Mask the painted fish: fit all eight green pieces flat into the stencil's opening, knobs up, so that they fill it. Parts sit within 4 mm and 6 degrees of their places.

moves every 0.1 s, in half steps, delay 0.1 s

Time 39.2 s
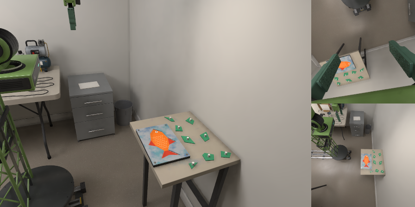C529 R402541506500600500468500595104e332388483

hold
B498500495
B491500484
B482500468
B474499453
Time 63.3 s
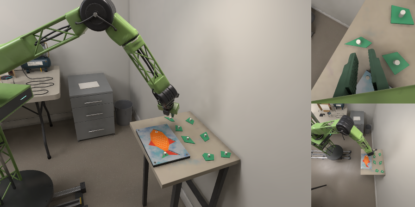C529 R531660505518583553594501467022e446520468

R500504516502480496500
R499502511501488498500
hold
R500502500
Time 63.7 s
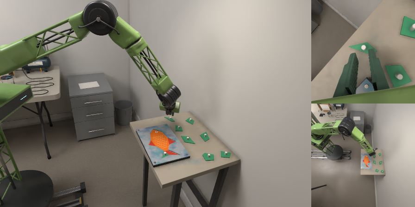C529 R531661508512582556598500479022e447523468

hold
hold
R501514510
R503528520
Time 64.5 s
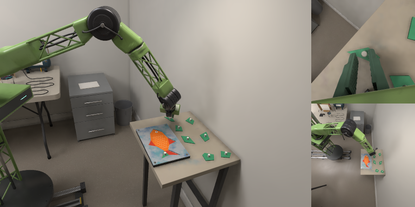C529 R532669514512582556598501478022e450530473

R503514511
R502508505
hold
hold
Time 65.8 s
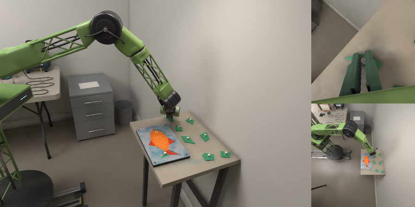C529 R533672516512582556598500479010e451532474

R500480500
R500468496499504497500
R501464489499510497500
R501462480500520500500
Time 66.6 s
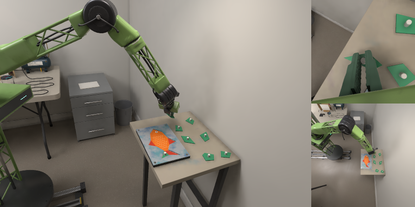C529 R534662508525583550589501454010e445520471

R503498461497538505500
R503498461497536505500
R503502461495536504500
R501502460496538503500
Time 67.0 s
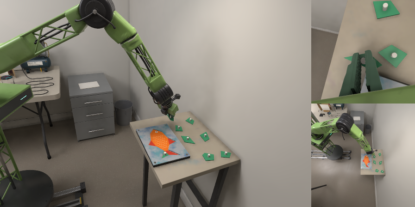C529 R534661500534585540573503432010e443516470

R501500460496538503500
R502500458498538504500
R501502460498538504500
R499502459496538503500
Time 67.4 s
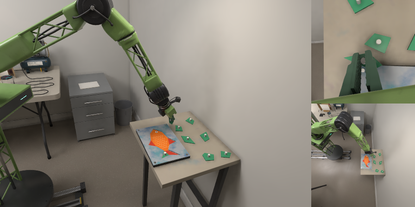C529 R535661492541586530554504416010e442513469

R499500459496536503500
R499500459496536503500
R499500459496538503500
R499500459496538503500
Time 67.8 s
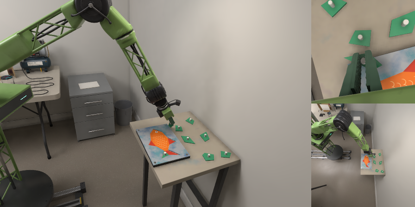C529 R534662482546588514525502403010e440511469

R499500459496536503500
R498500458496536500500
R498500458496538500500
R498500458496538500500
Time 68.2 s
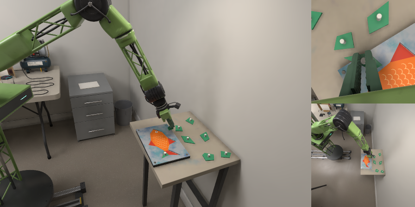C529 R534662473547588499498500400010e440510469

R498502458497538501500
R497500460497536501500
R497500460496536498500
R497500460496538498500
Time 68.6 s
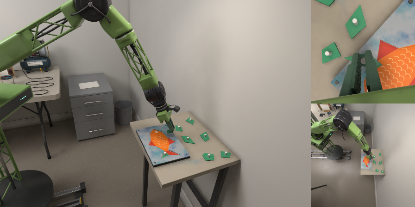C529 R534662464545588485471499404010e440510469

R497500460496538498500
R495498459496538498500
R495498459496538498500
R497500460496538498500
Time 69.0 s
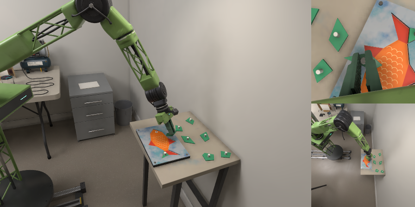C529 R533661455540587471445498417010e441512469

R497500460496538498500
R495500459496536498500
R495500459496536498500
R494500460497538496500
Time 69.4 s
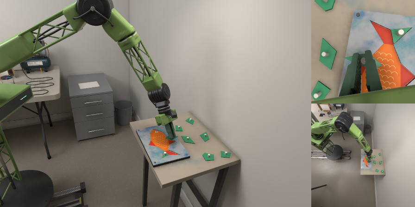C529 R532661446532585459424497435010e442515468

R493500462496538495500
R494500460496538495500
R494502460496538498500
R493504462496538498500
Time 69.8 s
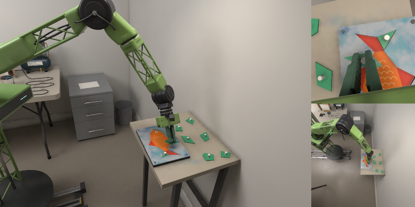C529 R530661438521584450409498459010e445518467

R492506464497538496500
R493508467497534496500
R494508469496530498500
R496506478498522499500
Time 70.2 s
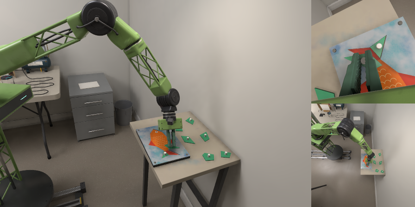C529 R529663431509582444401500483010e447523464

R499506486498514499500
hold
R500502500500502500500
hold
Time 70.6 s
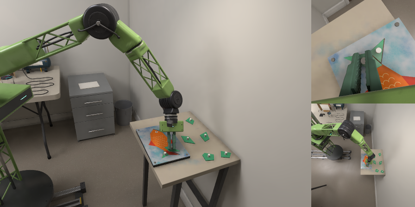C529 R529664429506582443401500490010e448525463

hold
R501506498
R501514498
R501520498
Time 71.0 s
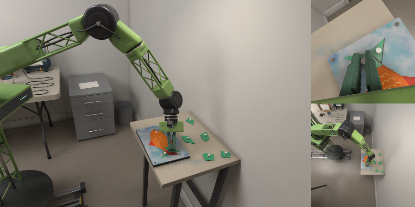C529 R529665429506582443401500490010e449526463

R501518498
R501516498
R500512500
R502508501
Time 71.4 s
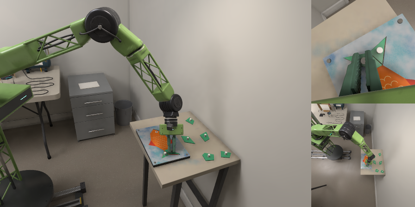C529 R529669428506582443401500490010e450529463

hold
R500502500
R500502500
hold
hold
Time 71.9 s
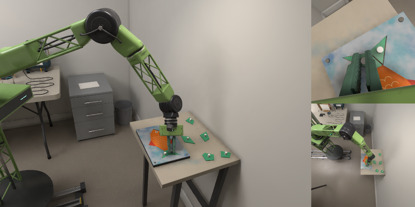C529 R529669428506582443401500490010e450529463

R500500500500500500514
R500500500500500500512
hold
hold
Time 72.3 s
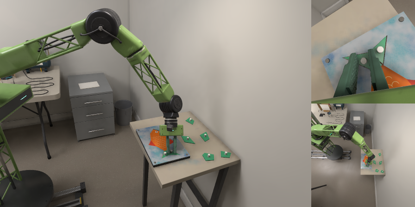C529 R529669428506582443401500490022e450529463

R500498500
R500484500501500498500
R504470500499500497500
R517464502499498497500
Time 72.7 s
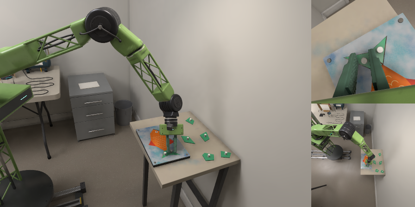C529 R529667428506582443401501490022e449528463

R535468507498494499500
R558472511497492501500
R575480513496490500500
R587492515496488500500
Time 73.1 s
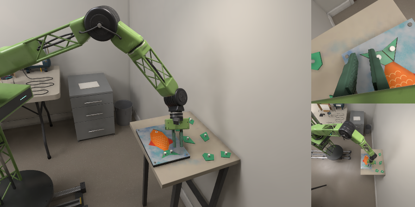C529 R538660430509581442401501486022e449527464

R592494515496486500500
R593498518496486500500
R591504517496488500500
R585510516496488498500
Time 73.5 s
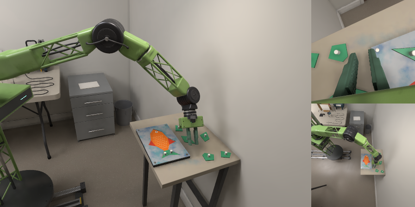C529 R560659434514579441403500476022e455544467

R575510513496490498500
R558508511496492498500
R539508507497494496500
R519502503
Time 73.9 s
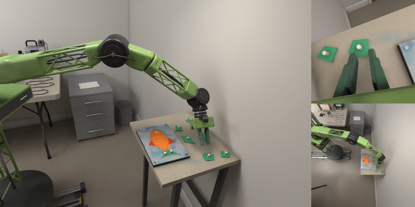C529 R573661436518578440405500470022e459557469

R507498499
hold
R500502500
R500504500
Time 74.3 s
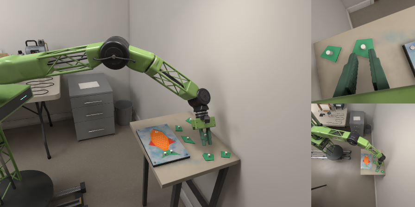C529 R573661436519578440405501470022e459558469

R503514490
R507528479
R509538471
R511538472
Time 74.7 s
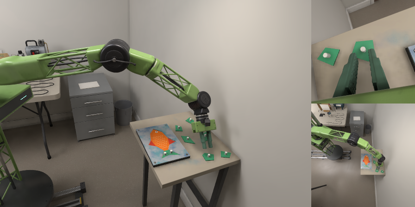C529 R575666433519578440405500470022e460563466

R509530475
R506526480
R505514487
R504508493
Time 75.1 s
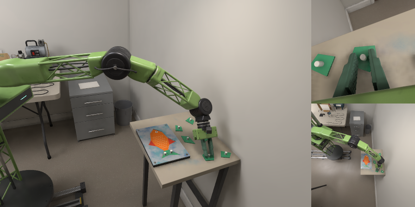C529 R576672429519578440405500470022e461568464

hold
hold
R500502500500500500478
hold
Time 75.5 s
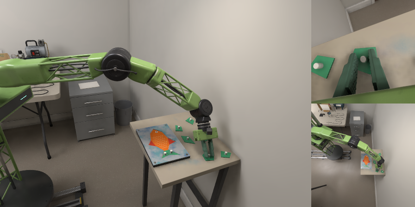C529 R576672428520578440405501470021e462569464

hold
hold
hold
hold
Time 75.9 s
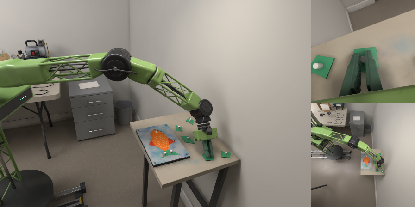C529 R576672428520578440405501470010e462569464

hold
hold
R500488500
R497476501500498500500
R496466503500494500500
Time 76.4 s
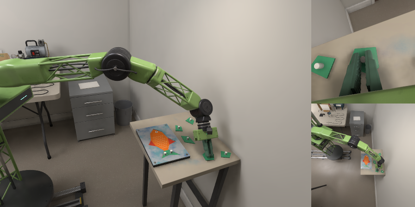C529 R576670428520578440405501469010e461567464

R495462502497490501500
R489462503495484504500
R486466506494476506500
R483474507496470507500
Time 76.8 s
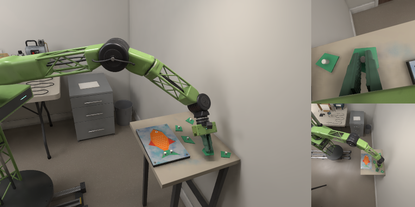C529 R574662429525577441409497458010e459555464

R480486507495466509500
R478494507495464509500
R477498508495464509500
R477498508497464510500
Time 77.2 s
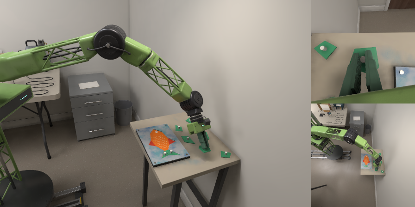C529 R570660430536576446424490436010e455542463

R479502509497462510500
R479500509498462508500
R476500510501464507500
R476500510501464507500
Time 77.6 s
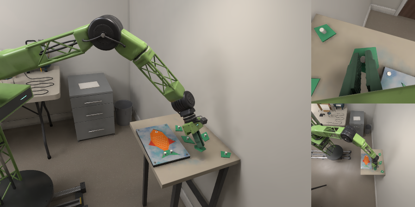C529 R565660433545578456445485418010e452533460

R477502508501464507500
R477502508501464507500
R476500510501464507500
R474500511501464507500
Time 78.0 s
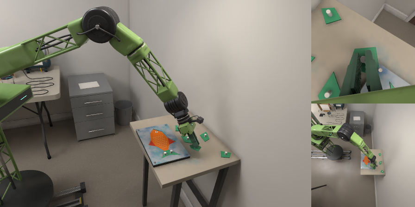C529 R560660435551580468470482406010e448526456

R474502511502466505500
R475500509504466505500
R474502511504464505500
R474502511504464505500
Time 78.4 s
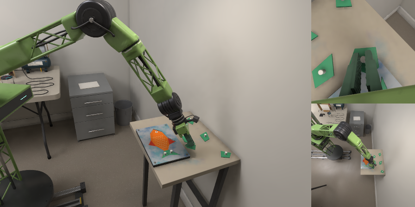C529 R555661437554583483496483402010e446520451

R474500511503464504500
R472500510503464504500
R472502510504466505500
R471504512505466503500
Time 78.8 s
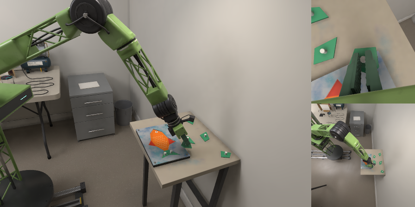C529 R549661439554584499522485404010e443517446

R472502510505464503500
R470500509505464503500
R470500509505466503500
R472500510506466501500
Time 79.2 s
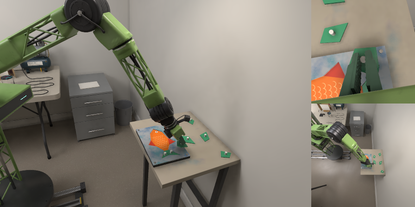C529 R543661442551585516546489412010e442515441

R472500510506464501500
R472500510506464501500
R472500510506466501500
R471500507508466502500
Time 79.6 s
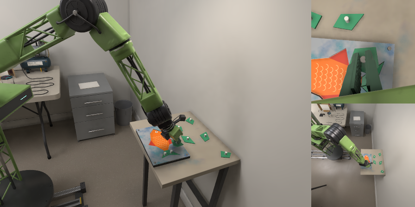C529 R537661444544584531567492427010e441515435

R470498509508466502500
R470500509506464501500
R470500509506464501500
R469500506509466500500
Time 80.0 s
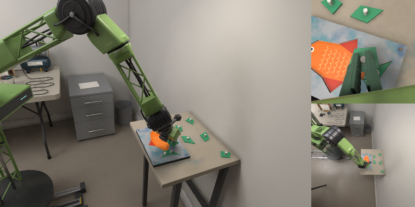C529 R530661446533583546584496446010e441516430

R468502508509466500500
R470506509506464501500
R470510509506464501500
R474510506508468502500
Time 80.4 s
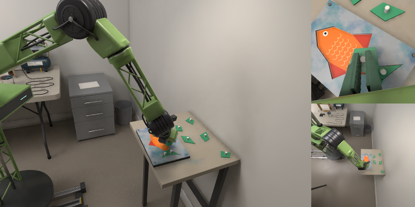C529 R525661447521580555594498467010e441519427

R476510503508474502500
R482508504505480503500
R489506503504486502500
R495504502
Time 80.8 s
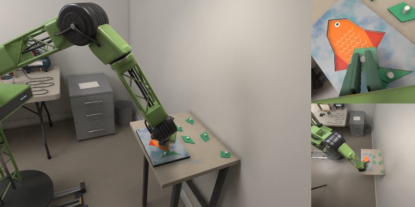C529 R520663448509578562599501485010e444524425

hold
hold
hold
R500508500
R501514498498498499500
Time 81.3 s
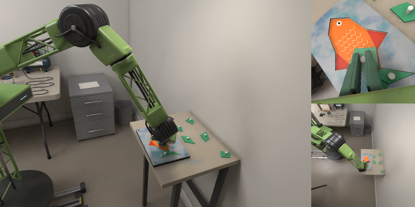C529 R519664448509578562599501485010e444525425

R504520497
R503520499
R501518498
R500512500
